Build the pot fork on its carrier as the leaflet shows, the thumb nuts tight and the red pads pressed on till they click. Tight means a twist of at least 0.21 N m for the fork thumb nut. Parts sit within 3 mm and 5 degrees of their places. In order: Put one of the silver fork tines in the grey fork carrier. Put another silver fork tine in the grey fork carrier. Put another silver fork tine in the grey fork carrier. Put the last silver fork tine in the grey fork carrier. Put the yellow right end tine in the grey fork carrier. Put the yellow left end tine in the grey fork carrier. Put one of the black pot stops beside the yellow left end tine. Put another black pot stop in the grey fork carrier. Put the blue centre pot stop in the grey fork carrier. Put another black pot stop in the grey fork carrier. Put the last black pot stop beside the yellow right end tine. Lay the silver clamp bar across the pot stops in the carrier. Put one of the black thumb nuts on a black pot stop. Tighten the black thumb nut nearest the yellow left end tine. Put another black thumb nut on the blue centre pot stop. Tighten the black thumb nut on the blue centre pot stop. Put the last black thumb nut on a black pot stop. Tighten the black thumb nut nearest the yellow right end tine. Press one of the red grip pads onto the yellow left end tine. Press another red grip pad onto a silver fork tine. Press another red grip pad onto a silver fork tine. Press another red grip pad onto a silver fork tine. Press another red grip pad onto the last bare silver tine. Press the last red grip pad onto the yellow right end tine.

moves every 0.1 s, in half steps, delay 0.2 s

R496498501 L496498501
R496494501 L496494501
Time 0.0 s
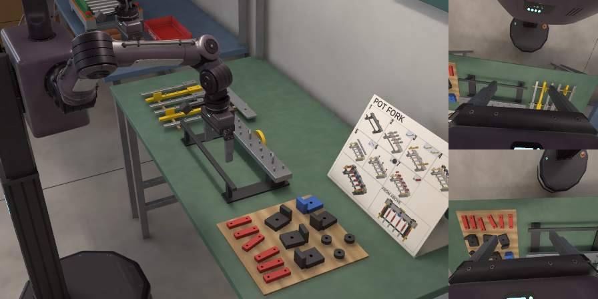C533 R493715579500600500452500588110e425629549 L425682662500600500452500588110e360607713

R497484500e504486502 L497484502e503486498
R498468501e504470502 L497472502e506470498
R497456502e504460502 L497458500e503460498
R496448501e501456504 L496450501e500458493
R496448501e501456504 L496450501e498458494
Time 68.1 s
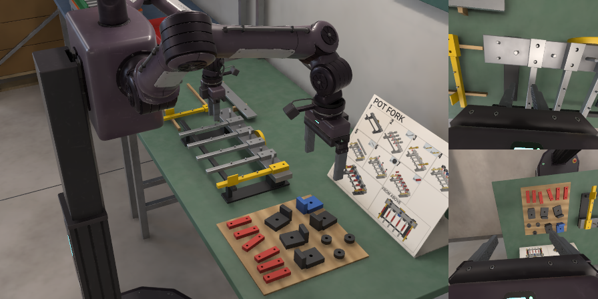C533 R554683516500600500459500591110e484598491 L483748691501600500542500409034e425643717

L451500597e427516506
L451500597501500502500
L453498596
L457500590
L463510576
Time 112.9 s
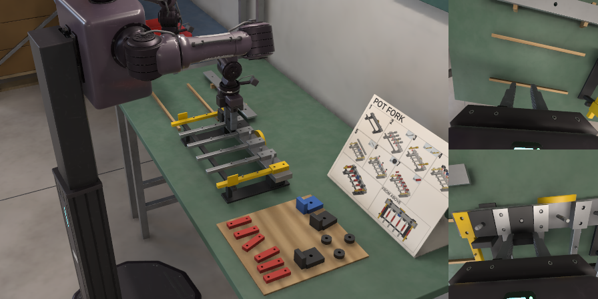C533 R501751673500600500542500409039e519647609 L445737754500600500552500415031e375645753

R500500497
hold
R500500497500500500514
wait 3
R498500497
hold
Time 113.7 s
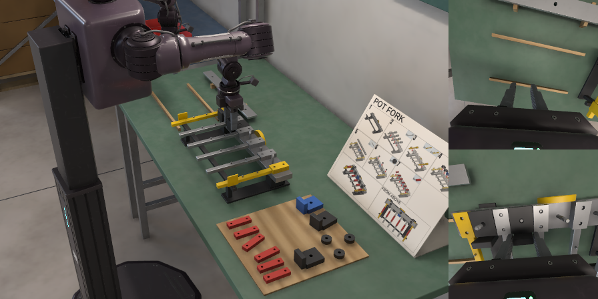C533 R501751673500600500542500409053e519647609 L445737754500600500552500415031e375645753

hold
hold
R499490498
R500480497e500482503
R501464494
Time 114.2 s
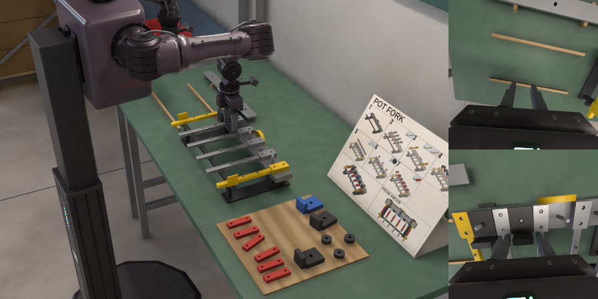C533 R501751673500600500542500409053e519647609 L445737754500600500552500415031e375645753

R503456490499500498507
R511468475
R522484455
R537494431500498500500
R550498415500496500500
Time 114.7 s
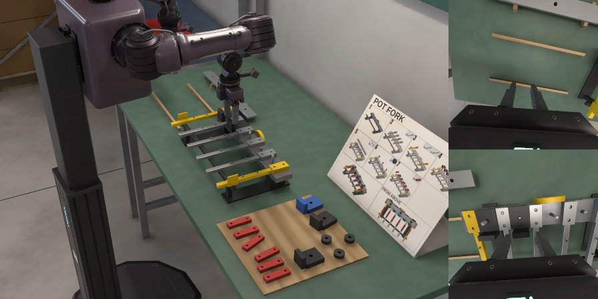C533 R503743669501600500542499409060e521641603 L445737754500600500552500415031e375645753

R552500405501496502500
R551498404
R552498405500498500500e498488415
R552498405499496498500
R552498405500496500500
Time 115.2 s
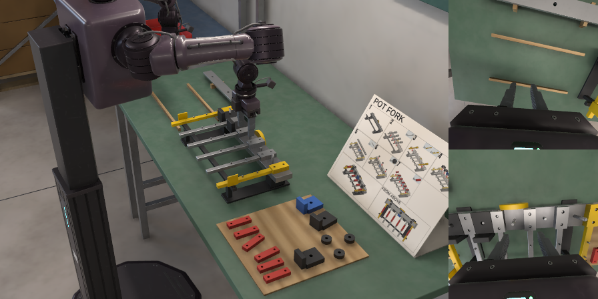C533 R517742646500600501544500410060e523638577 L445737754500600500552500415031e375645753

R552500405500496500500
R552500405
R552500405500498500500e473514426
R554498404500496500500e469516426
R553498403e469510441
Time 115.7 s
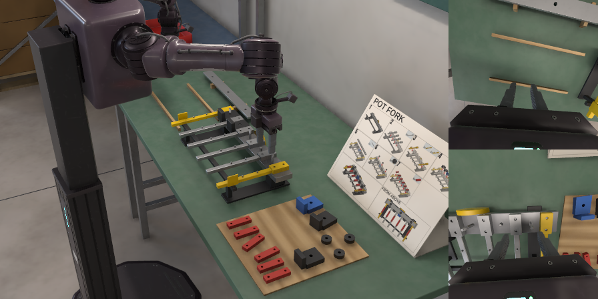C533 R532742620500600500547500412060e517639553 L445737754500600500552500415031e375645753

R552498405499498498500
R552502408499496498500
R549514410
R543528420500498500500
R534544441500498500500
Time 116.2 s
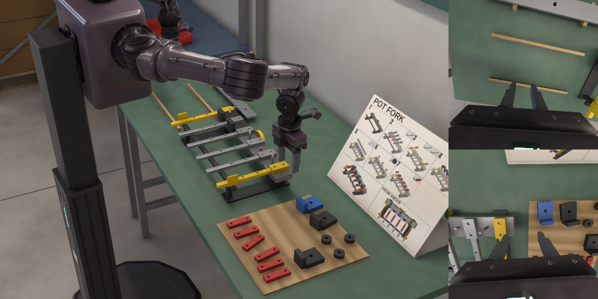C533 R547743594501600500550500414060e508642538 L445737754500600500552500415031e375645753

R521556460
R509550481e511526512
R501536494e507526510
R497518500e505514506
R497504500
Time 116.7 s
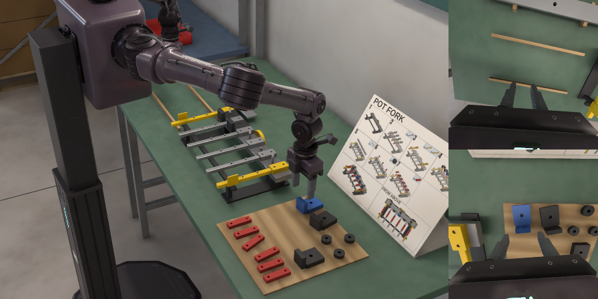C533 R554757582500600500551500414060e509647538 L445737754500600500552500415031e375645753

hold
hold
hold
hold
hold
R497498502
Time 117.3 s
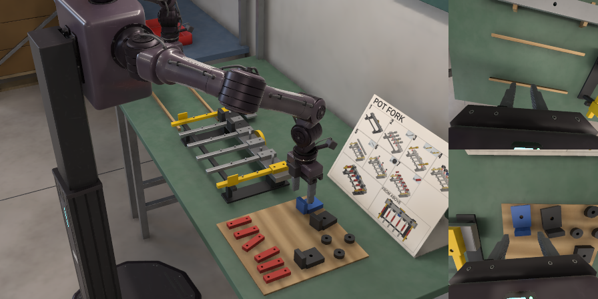C533 R554757582500600500551500414060e509648538 L445737754500600500552500415031e375645753

hold
R498500501
hold
hold
R496506498
R496516498500498500500
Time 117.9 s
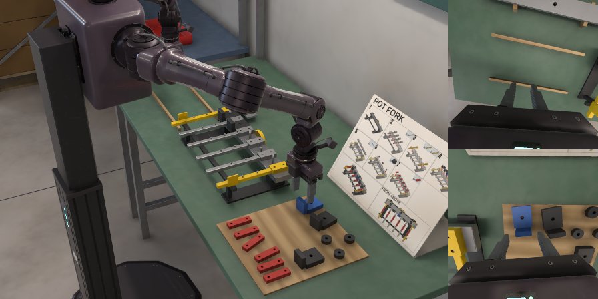C533 R554757583500600500551500414060e509648538 L445737754500600500552500415031e375645753

R496530498
R496542498
R496536498
R497522500500500500500
hold
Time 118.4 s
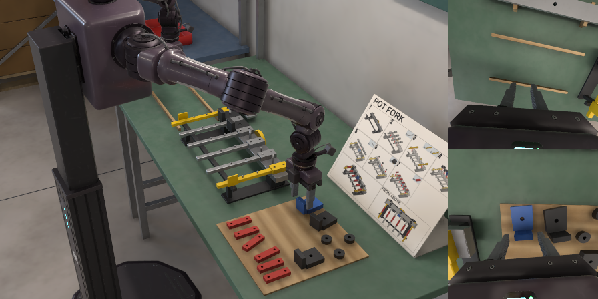C533 R553765582500600500552500415060e511650541 L445737754500600500552500415031e375645753

hold
R499498498500500500460
R499498498500500500460
R497498500500500500460
hold
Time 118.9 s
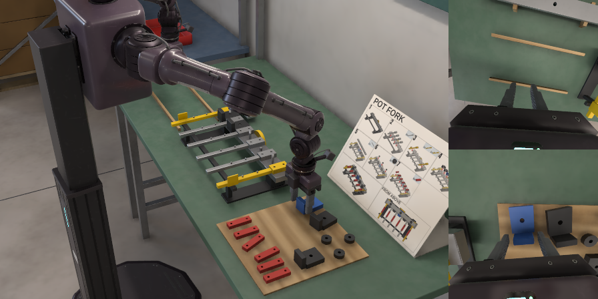C533 R553767582500600500552500415060e511651541 L445737754500600500552500415031e375645753

R499498498500500500460
R499500498500500500460
hold
hold
hold
hold
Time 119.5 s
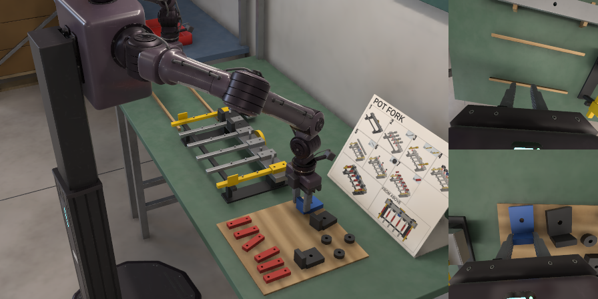C533 R553767582500600500552500415039e511651541 L445737754500600500552500415031e375645753

R497494500
R497484502
R494460509
R484436519
R472412543500502500500
R458404562500504500500
R451412580
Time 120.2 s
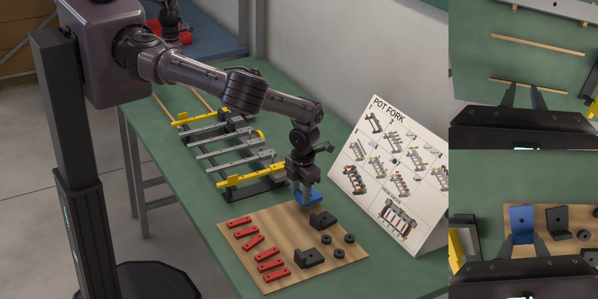C533 R550754587500600500551500414039e508647538 L445737754500600500552500415031e375645753

R444430590498504501500e523476532
R442458594e534482550
R442480594500504500500e536492560
R441492592e536496563
R441498589501504502500e536494573
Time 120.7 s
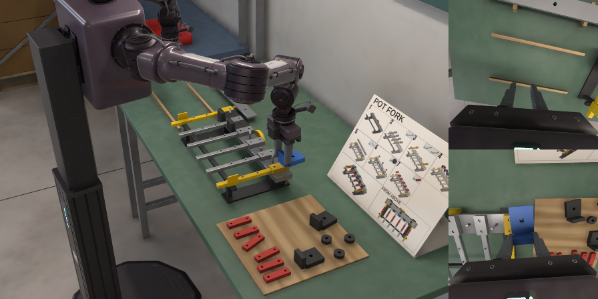C533 R537739609500600499549499413039e514643546 L445737754500600500552500415031e375645753

R441500589501504502500
R442498591502504499500
R442498591502504499500
R443500588500504500500
R448498582e510500596
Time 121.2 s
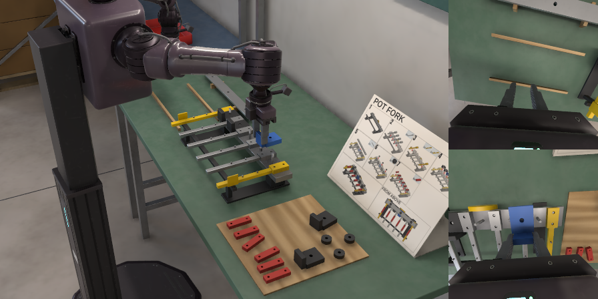C533 R521738634500600500545500411039e522643568 L445737754500600500552500415031e375645753

R454498573501502502500e503484589
R467502551e500484564
R483506527502502499500
R491508509
R497506500
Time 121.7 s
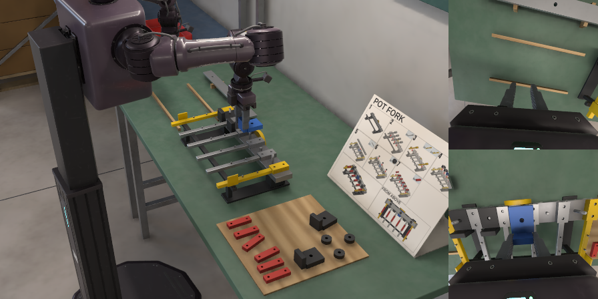C533 R509739655500600500543500410039e523641588 L445737754500600500552500415031e375645753

hold
R499500496
hold
hold
hold
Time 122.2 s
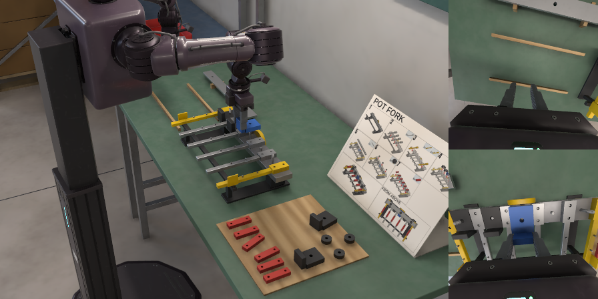C533 R509740655500600500543500410039e523642588 L445737754500600500552500415031e375645753

R500498497
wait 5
R498500497
R499504496
R499512496
R499520496
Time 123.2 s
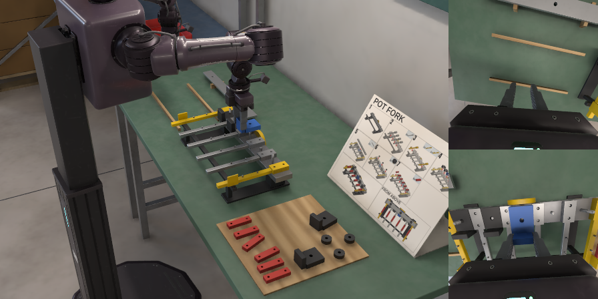C533 R509741655500600500543500410039e523642589 L445737754500600500552500415031e375645753

R498528497
R498534497
R499532498
R498526497
R500516497
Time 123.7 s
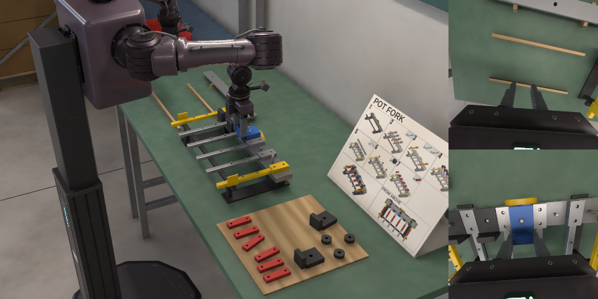C533 R509749655500600500543500410039e523647590 L445737754500600500552500415031e375645753

R500508497
hold
R498500497
hold
hold
R498502497500500500514
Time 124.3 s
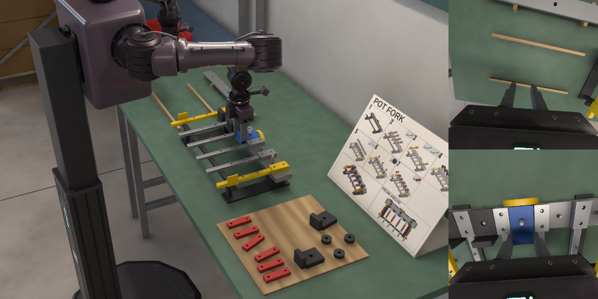C533 R509751655500600500543500410039e523648590 L445737754500600500552500415031e375645753

hold
hold
R500500497
hold
hold
hold
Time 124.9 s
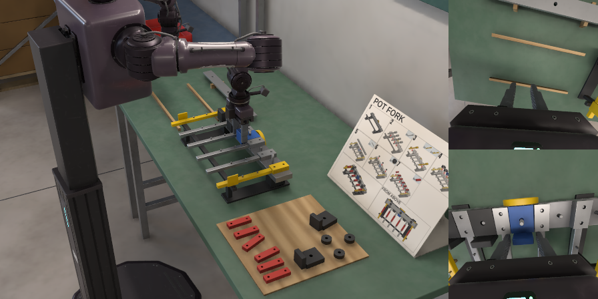C533 R509751655500600500543500410053e523648590 L445737754500600500552500415031e375645753

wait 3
R499500496
hold
hold
R499498496
hold
hold
R498490497
R498480497
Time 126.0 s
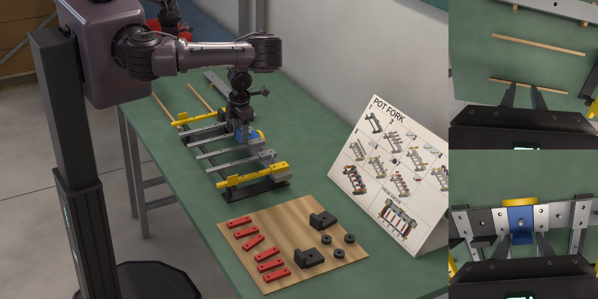C533 R509751654500600500543500410053e523648590 L445737754500600500552500415031e375645753

R499466496
R503456490501500502507
R514466475501498502500
R524484455500496500500
R537496431500496500500
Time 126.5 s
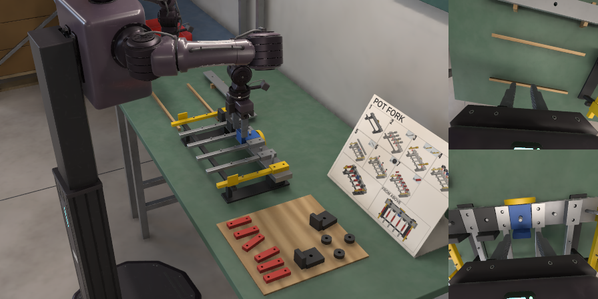C533 R510743652500600501543501410059e524644585 L445737754500600500552500415031e375645753

R547498414500494500500e493490421
R551500406500494500500e487484418
R551500406500494500500e482492417
R552498405500492500500e476500416
R553500403500492500500e471500419
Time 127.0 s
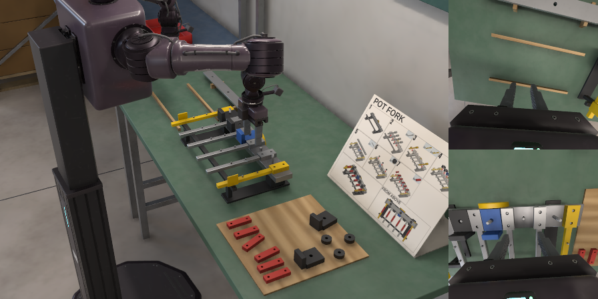C533 R521742632500600501547501412060e521641563 L445737754500600500552500415031e375645753

R554500404500494500500e470498431
R552500405499494498500
R552500405499494498500
R552500405500494500500
R550500405500494500500
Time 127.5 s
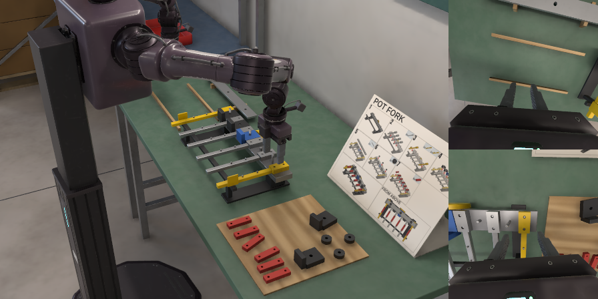C533 R537743606500600501553501415060e511642542 L445737754500600500552500415031e375645753

R551498404500492500500
R552498405499492498500
R552502408499494498500
R550512412498494501500
R545526418498494501500
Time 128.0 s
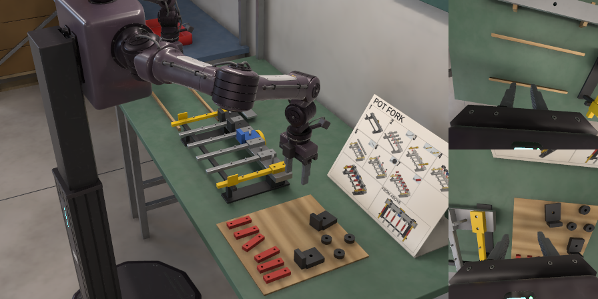C533 R552743580500600501559501419060e503644531 L445737754500600500552500415031e375645753

R534542438499496498500
R521554458499498498500
R509550479
R500540493
R497522500
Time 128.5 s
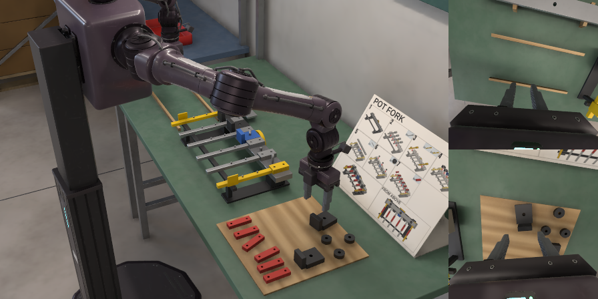C533 R562754563499600500562501421060e505647534 L445737754500600500552500415031e375645753

hold
hold
hold
hold
hold
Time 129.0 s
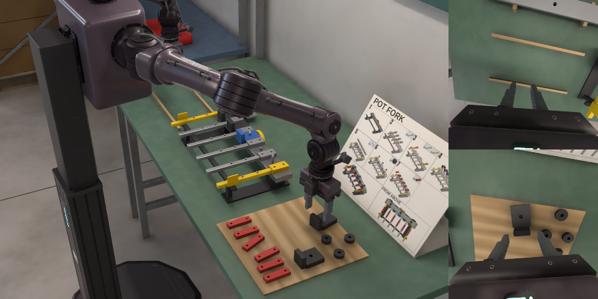C533 R562758563500600500562500421060e506647535 L445737754500600500552500415031e375645753

hold
R497498502
hold
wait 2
R496506501
R495514504
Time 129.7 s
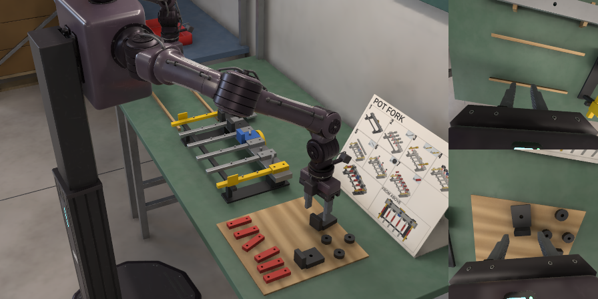C533 R562758563500600500562500421060e506647535 L445737754500600500552500415031e375645753

R495528504
R496540501502502499500
R497534500
R498518501
R497506500
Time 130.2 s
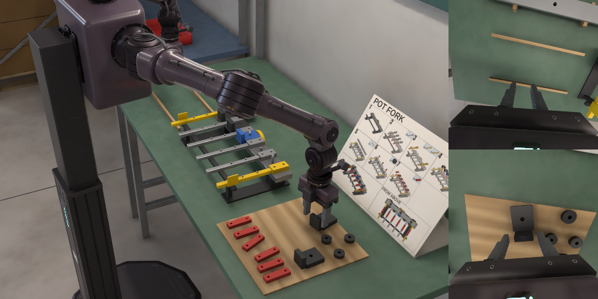C533 R561766564500600501561501421060e508650537 L445737754500600500552500415031e375645753

hold
hold
R498498501499500498460
R500498500499500498460
R497498500500500500460
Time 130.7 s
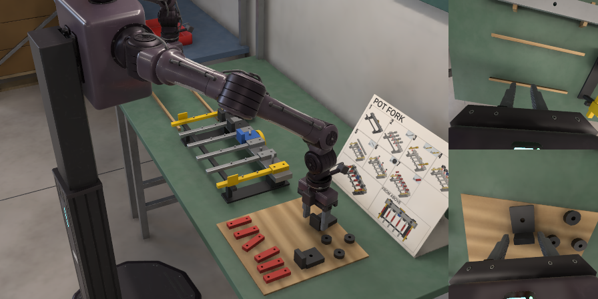C533 R561767564500600500561500421060e508650538 L445737754500600500552500415031e375645753

R497498500
R497498500500500500460
R497498500500500500460
hold
hold
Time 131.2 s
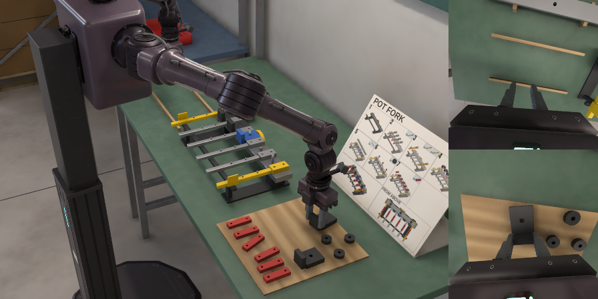C533 R561767564500600500561500421039e508650538 L445737754500600500552500415031e375645753

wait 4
R496492505
R491482511
R479460532500502500500
R464436553500504500500
R452414574500506500500
R446404586500508500500
R444412593500508500500
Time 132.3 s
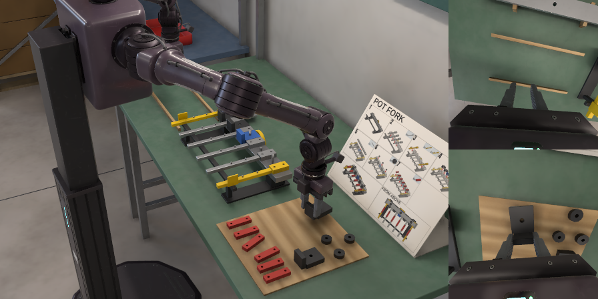C533 R554754575500600500559500419039e505647533 L445737754500600500552500415031e375645753

R442430594500508503500
R444458593500508503500
R444480593500508500500
R441494592500508500500
R441496592501508502500e540496562
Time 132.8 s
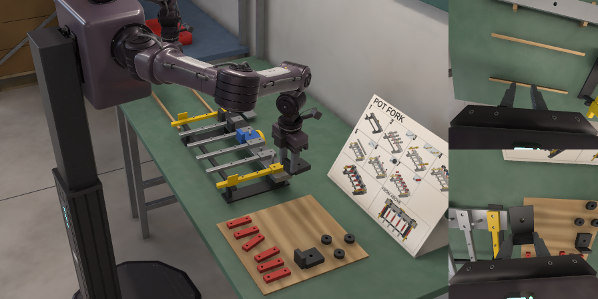C533 R541738598500600500553500415039e509644538 L445737754500600500552500415031e375645753

R441498592501508502500e542492571
R442498591500508500500
R446498589502506499500
R450502581502506499500
R462510560500506500500
